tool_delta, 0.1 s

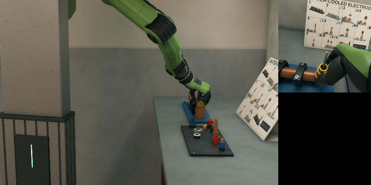R 273 474 1967, 9 91 40, 98 0 -20, 17, tips 19 23 124, 14 67 125, 6 43 64, -10 42 57. Base. Camera 560, 0 22 98, 100 -1 0

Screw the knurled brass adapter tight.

R500498501500500500485t505531489i505471489m500501499r500500500 B500500500
